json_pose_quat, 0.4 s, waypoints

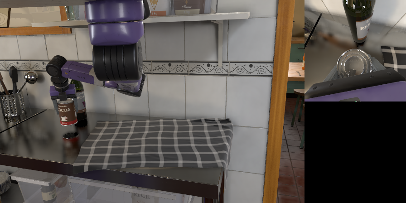R 245 648 976, 12 41 -91, 97 -26 1, 79. Camera 56 -740 1416, 41 86 -30, 90 -44 -5
{"arm": {"position": [0.245, 0.648, 0.976], "rotation": [0.129, -0.775, -0.594, -0.174], "gripper": 0.079}}

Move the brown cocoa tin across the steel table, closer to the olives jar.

{"arm": {"position": [0.176, 0.656, 0.962], "rotation": [0.131, -0.774, -0.594, -0.174], "gripper": 0.066}}
